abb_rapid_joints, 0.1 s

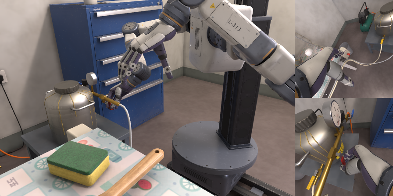R joints 81 18 -115 110 -155 79 4, 539 11 121, 46 57 -69, 59 -77 -24, 9, tips 15 37 123, 21 58 125, 4 63 125, -12 55 122, -28 56 109. L joints -13 79 52 115 84 -94 17, 413 475 418, 0 0 -100, -100 0 0, 96, tips 15 12 123, 21 -106 124, 4 -106 125, -13 -107 122, -28 -104 102. Torso joints 379. Base. Camera 482 1045 621, -11 -90 -42, -99 13 -4
T_ROB_R: MoveAbsJ [81.3,18.4,-115.3,109.5,-155.1,79.5,4.1], vmax, fine, tool0;
T_ROB_R: g_MoveTo 9.0;
T_ROB_R: Set_thumb [15.0,36.8,123.3];
T_ROB_R: Set_index [21.0,58.2,125.3];
T_ROB_R: Set_middle [4.4,63.3,125.4];
T_ROB_R: Set_ring [-12.2,54.9,121.8];
T_ROB_R: Set_little [-27.9,56.3,109.3];
T_ROB_L: MoveAbsJ [-13.1,79.3,51.7,115.1,84.3,-93.9,16.6], vmax, fine, tool0;
T_ROB_L: g_MoveTo 96.0;
T_ROB_L: Set_thumb [15.0,12.0,123.1];
T_ROB_L: Set_index [21.1,-105.6,124.2];
T_ROB_L: Set_middle [4.0,-106.2,125.3];
T_ROB_L: Set_ring [-12.6,-106.9,121.5];
T_ROB_L: Set_little [-28.2,-104.4,102.2];
Set_torso [378.6];
Set_base [0.0,0.0,0.0];

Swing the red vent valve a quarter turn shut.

T_ROB_R: MoveAbsJ [81.0,20.5,-113.3,110.3,-152.6,75.2,4.1], vmax, fine, tool0;
T_ROB_R: g_MoveTo 0.0;
T_ROB_R: Set_thumb [18.3,52.9,117.2];
T_ROB_R: Set_index [20.8,48.0,121.5];
T_ROB_R: Set_middle [4.7,55.3,122.4];
T_ROB_R: Set_ring [-12.1,54.4,121.7];
T_ROB_R: Set_little [-27.7,55.8,109.2];
T_ROB_L: MoveAbsJ [-13.0,79.3,51.7,115.1,84.3,-94.0,16.6], vmax, fine, tool0;
Set_base [-0.1,0.1,0.0];
